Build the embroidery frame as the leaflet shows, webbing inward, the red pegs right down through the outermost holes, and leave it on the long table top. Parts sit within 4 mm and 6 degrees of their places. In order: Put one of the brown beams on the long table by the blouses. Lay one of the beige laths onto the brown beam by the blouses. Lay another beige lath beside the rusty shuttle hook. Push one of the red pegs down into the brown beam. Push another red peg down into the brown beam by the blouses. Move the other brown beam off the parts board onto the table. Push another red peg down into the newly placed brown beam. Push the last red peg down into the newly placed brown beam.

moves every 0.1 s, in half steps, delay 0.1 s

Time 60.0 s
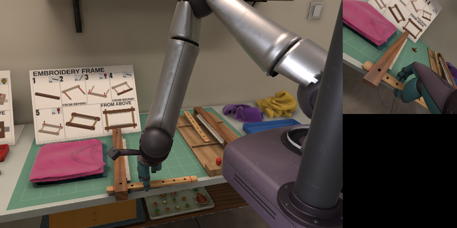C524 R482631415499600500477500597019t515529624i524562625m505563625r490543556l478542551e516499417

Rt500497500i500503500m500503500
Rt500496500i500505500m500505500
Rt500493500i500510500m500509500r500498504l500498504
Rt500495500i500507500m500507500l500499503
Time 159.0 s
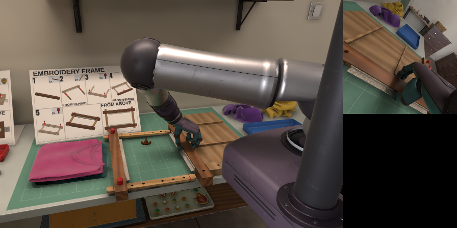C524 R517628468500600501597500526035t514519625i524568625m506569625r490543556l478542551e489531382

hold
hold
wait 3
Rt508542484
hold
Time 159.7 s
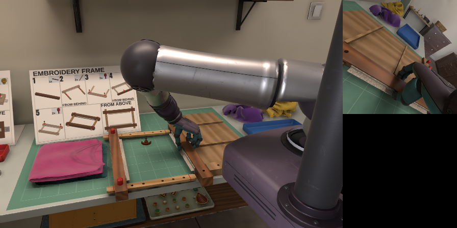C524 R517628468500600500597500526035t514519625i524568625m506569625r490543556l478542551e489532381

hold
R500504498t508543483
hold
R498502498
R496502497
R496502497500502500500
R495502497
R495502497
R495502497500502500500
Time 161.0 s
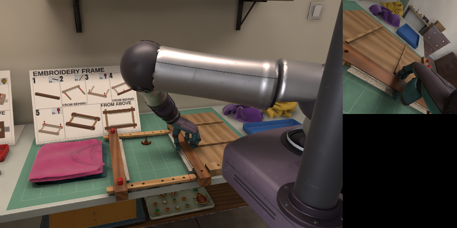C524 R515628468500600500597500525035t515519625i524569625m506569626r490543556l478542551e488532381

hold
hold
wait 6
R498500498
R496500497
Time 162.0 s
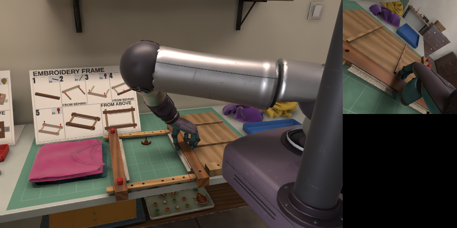C524 R514628467500600500597500524035t515519625i524569625m506569626r490543556l478542551e488532381

R493500496
R493500496
R491500496
R491500496
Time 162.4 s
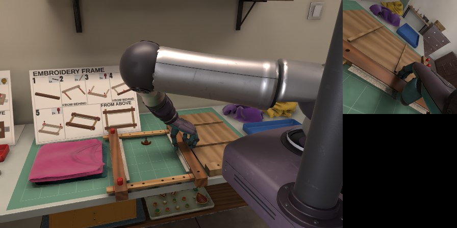C524 R513628467500600500597500524035t515519625i524569625m506569626r490543556l478542551e488532380

R491500496
R491502496
R491502496
R491502496
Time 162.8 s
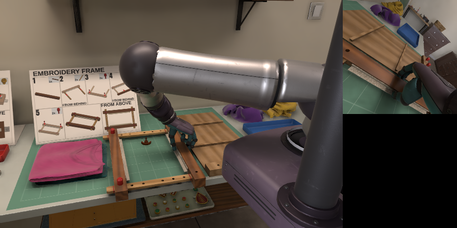C524 R512628466500600500597500524035t515519625i524569625m506569626r490543556l478542551e488532380

R491502496
R491502496t505542484m500481493
R489500496
R489500496
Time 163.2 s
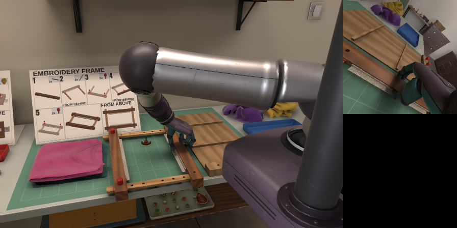C524 R510628466500600500597500524035t516519625i524569625m507569626r490543556l478542551e488533379

R491500496
R491500496
R491500496
R489500496
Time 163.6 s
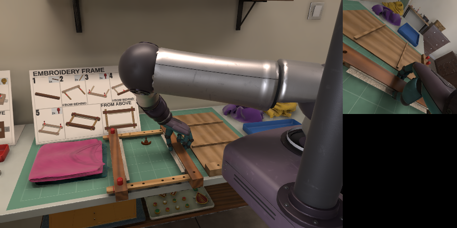C524 R508628466500600500597500524035t514519625i525569625m507570626r490543556l478542551e488533379

R489500496
R489500496
R489500496
R491498496
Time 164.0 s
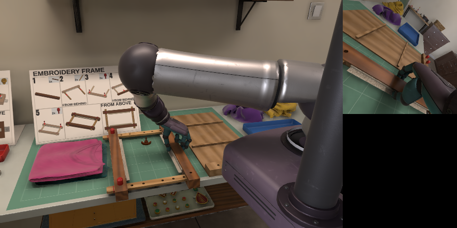C524 R506628465500600500597500524035t515519625i525569625m507570626r490543556l478542551e488533379

R489498496
R489498494
R489498494
R491498494
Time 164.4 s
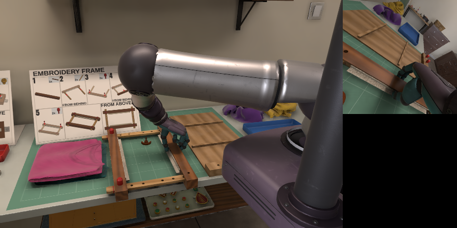C524 R504628464500600500597500524035t515520625i525569625m507570626r490543556l478542551e488533378

R493498496
R495498497
hold
hold
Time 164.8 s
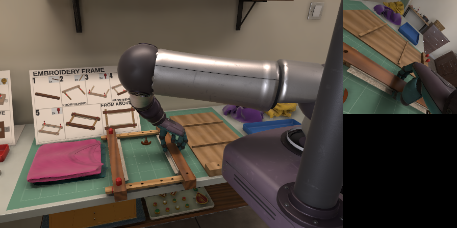C524 R503628464500600500597500524035t515520625i525569625m507570626r490543556l478542551e488533378

hold
Rt507542484m498480492
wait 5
R502498500
R502498500500502502500
R502498500499502504500
hold
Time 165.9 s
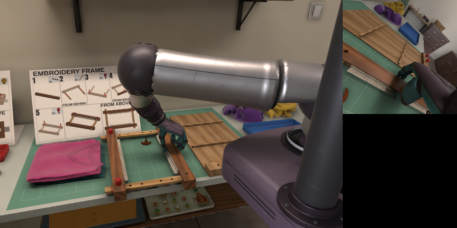C524 R503628464500600500597500524035t515520625i524569625m507570626r490543556l478542551e488533378

R504498501499500504500
R502498500499500504500
R500498500
R498498500
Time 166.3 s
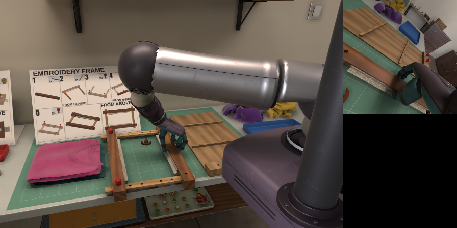C524 R503628464497600499597503524035t515519625i524569625m507569626r490543556l478542551e488532378

R496498499
R496498497
R496500497
R496500497
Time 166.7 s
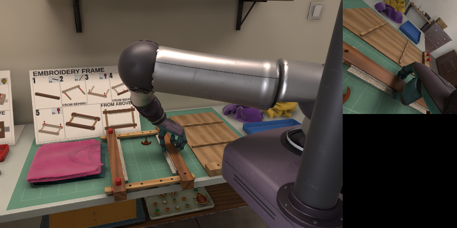C524 R502628464497600499597503524035t515519625i524569625m507569626r490543556l478542551e488532378

R496500497
R496500497
hold
hold
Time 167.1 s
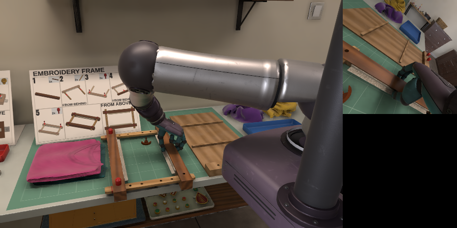C524 R501628464497600499597503524035t516519625i524569625m507569626r490543556l478542551e488532378

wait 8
R500500498
hold
R498500498500498500500
hold
R496500497
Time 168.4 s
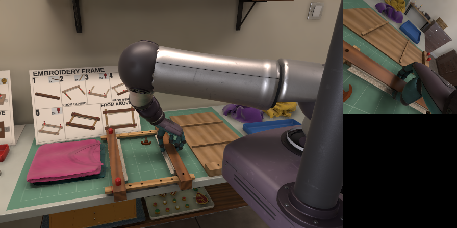C524 R501628464497600499597503524035t516519625i524569625m507569626r490543556l478542551e488532378

R496500497502498500500
R496500499
R496500497
R498500498500498500500
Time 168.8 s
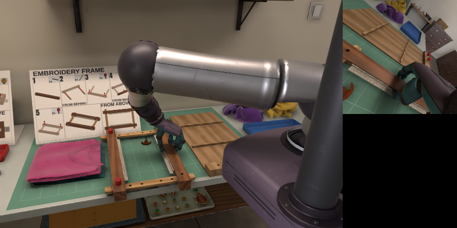C524 R500628463497600500597503525035t516519625i524569625m507569626r490543556l478542551e488532378

hold
Rt505542484
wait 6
R502498498t503542484
hold
R504498499500498500500
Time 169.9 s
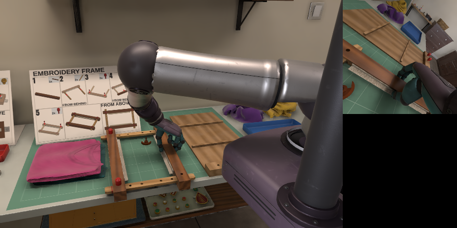C524 R500628463497600499596504526035t516519625i524569625m507569626r490543556l478542551e488532377

hold
hold
R506498501500498500500
R506498501500496500500
hold
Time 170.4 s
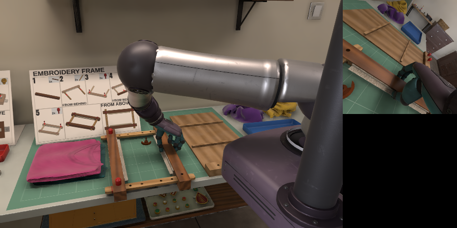C524 R500628463496600499596504527035t516519625i524569625m506569626r490543556l478542551e488531377

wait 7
Rt501535488i498487496m499485494l500500499
Rt500528492i499490497m499488495
R502498498t499523494i499493498m500490496
Rt499520495i499494499m500492497
Rt499518496i499495499m500493498
Rt498516497i499495499
Rt498514497i500496499m500493498
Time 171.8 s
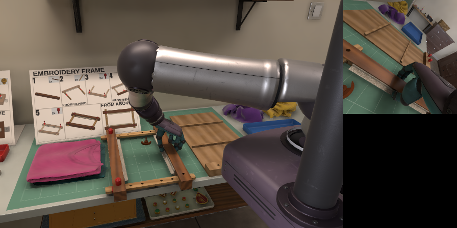C524 R500628463497600499596504528037t516519625i524570625m506570626r490543556l478542550e488531377

Rm500494498
Rt498513498
Rt498512498
R502500498t499506499i500498500m500497499
Rt500500499i499500500m500499500
Rt500498500i500502500m500502500
Rt500496500i500504500m500504500
Rt500490500i500511500m500512500r500499502l500499501
Rt500492500i500509500r500500504l501498505
Rt499494500m500507500r500499504l501499504
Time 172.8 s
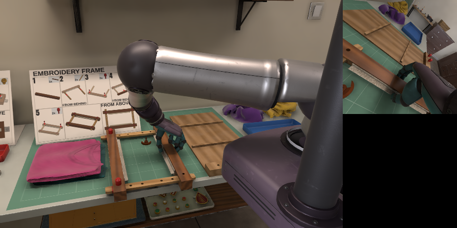C524 R500629463497600499596504528051t516512625i524578626m507578626r490543557l478541551e488531377

Rt499501500r500497504l501498504
Rr500497504l500499504
Rt500503500r500500503l500499504
Rr500501503l500501503
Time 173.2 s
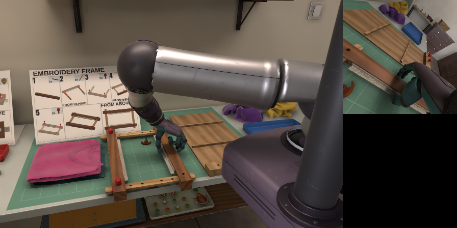C524 R500629463497600499596503528056t515511625i524581625m507582626r490540562l478539557e488531377

Rr500500502l501500502
Rr500500502
hold
Rr500500501
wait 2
R502492498
R502486498
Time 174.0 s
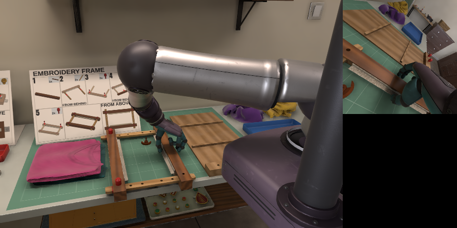C524 R500629463497600499596503528055t515512625i524581625m507582626r490541566l479539559e488531377

R500480498
R500476498
R500472498
R502472498
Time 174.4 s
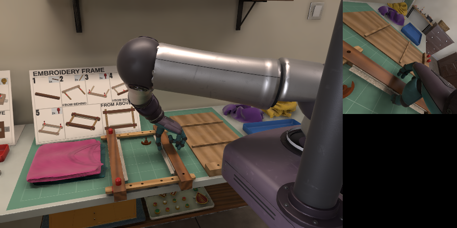C524 R500626463497600499596504528055t515512625i524581625m507582626r490541566l479539559e488530376

R500472498e500492492
R500474498
R500476498
R500480500
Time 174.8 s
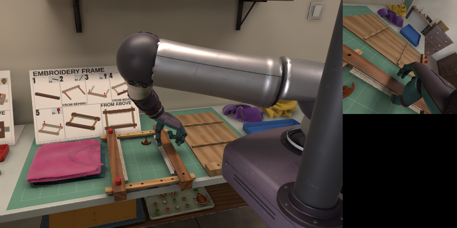C524 R500621463497600499596504528055t515512625i524581625m507582626r490541566l479539559e488528375

R502486500
hold
hold
hold
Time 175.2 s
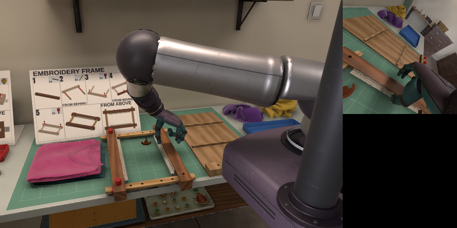C524 R500619463497600499596503528055t515512625i524581625m507582626r490541566l479539559e488526375

R515492497500494500500t500506500i500494500m500493500
R527486495500486498500t500502500i500499500m500499500
R549476492502474498500t500507499i499496500m500496499r500500499l500500499
R564470489503466496500t500504500i500495500m500494500r500500501l500501500
R572466486503460496500t500504500m500495500
